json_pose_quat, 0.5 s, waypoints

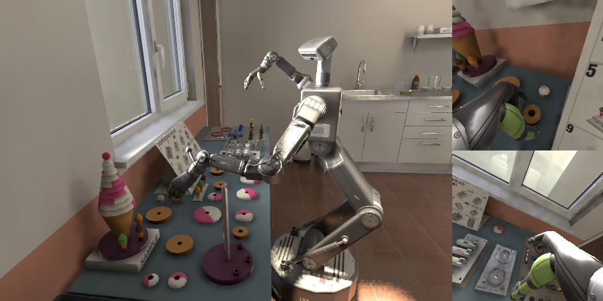R 472 -344 416, -1 18 -98, 100 10 1, 96, tips 15 -12 123, 21 106 124, 4 106 125, -13 107 122, -28 104 102. L 574 488 44, 39 -19 -90, -44 -90 0, 40, tips 15 -9 124, 15 -84 125, 6 -44 75, -10 -40 67, -21 -39 60. Base. Camera -84 1374 648, 39 -85 -35, -92 -40 -4
{"right": {"position": [0.472, -0.344, 0.416], "rotation": [0.066, -0.668, -0.738, -0.065], "gripper": 0.096, "thumb": [0.015, -0.012, 0.123], "index": [0.021, 0.106, 0.124], "middle": [0.004, 0.106, 0.125], "ring": [-0.013, 0.107, 0.122], "little": [-0.028, 0.104, 0.102]}, "left": {"position": [0.574, 0.488, 0.044], "rotation": [0.051, 0.951, -0.218, 0.215], "gripper": 0.040, "thumb": [0.015, -0.009, 0.124], "index": [0.015, -0.084, 0.125], "middle": [0.006, -0.044, 0.075], "ring": [-0.010, -0.040, 0.067], "little": [-0.021, -0.039, 0.060]}, "base": [0.000, 0.000, 0.000]}

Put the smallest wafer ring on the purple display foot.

{"left": {"position": [0.576, 0.489, 0.024], "rotation": [0.050, 0.950, -0.218, 0.216], "index": [0.015, -0.085, 0.125], "little": [-0.021, -0.039, 0.059]}}
